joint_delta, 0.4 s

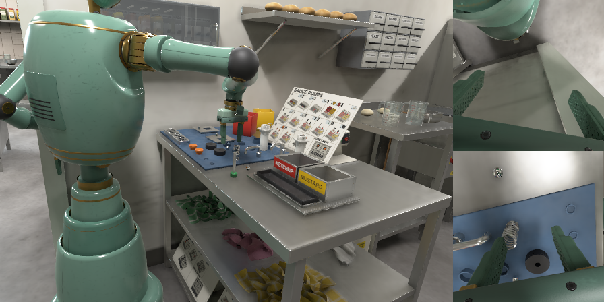R joints 85 86 -100 124 104 -88 5, 331 -397 939, -1 0 -100, -87 49 0, 59. L joints -50 -6 7 125 25 -81 45, 70 262 711, 1 2 -100, -53 85 1, 110. Torso joints 368. Base. Camera -650 -974 1271, 81 49 -32, 53 -84 5

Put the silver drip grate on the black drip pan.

R523322488501500471692511 L499500500501500500500500 B500500500
